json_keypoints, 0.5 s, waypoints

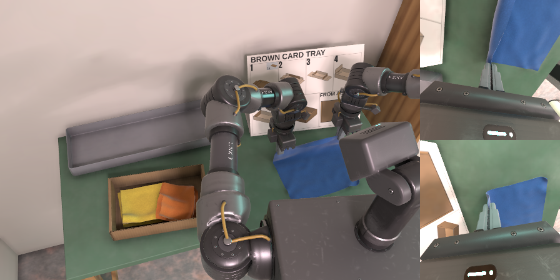R 609 -183 82, 0 0 -100, -98 -20 0, 2. L 562 35 82, 1 -4 -100, -98 -21 0, 2. Base. Camera -242 295 1203, 61 -2 -79, -6 -100 -2
{"right": {"points": [608.8, -182.7, 202.0, 619.6, -180.6, 82.0, 597.7, -185.2, 82.0]}, "left": {"points": [560.5, 39.4, 201.6, 551.0, 32.8, 81.7, 572.3, 37.4, 81.7]}, "base": [0.0, 0.0, 0.000]}

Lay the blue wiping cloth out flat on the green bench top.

{"right": {"points": [634.0, -176.9, 169.8, 644.0, -174.9, 49.8, 624.0, -179.1, 49.8]}, "left": {"points": [586.1, 44.8, 170.3, 577.4, 38.3, 50.3, 598.1, 42.7, 50.4]}}
